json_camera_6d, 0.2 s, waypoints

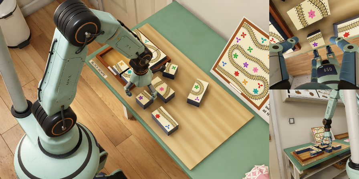R 34 2 1465, 7 52 85, -22 84 -50, 96, tips 0 -56 146, 48 28 147, -48 28 146. Base. Camera 1345, -7 -53 -85
{"arm": {"position": [0.034, 0.002, 1.465], "rotation": [0.973, 0.155, -0.173, -0.222, 0.838, -0.499], "gripper": 0.096, "thumb": [0.000, -0.056, 0.146], "index": [0.048, 0.028, 0.147], "middle": [-0.048, 0.028, 0.146]}, "base": [0.000, 0.000, 0.000]}

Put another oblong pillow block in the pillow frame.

{"arm": {"position": [0.051, 0.025, 1.450], "rotation": [0.924, 0.287, -0.255, -0.377, 0.800, -0.466], "gripper": 0.096, "thumb": [0.000, -0.056, 0.146], "index": [0.048, 0.028, 0.147], "middle": [-0.048, 0.028, 0.146]}, "base": [0.000, 0.000, 0.000]}
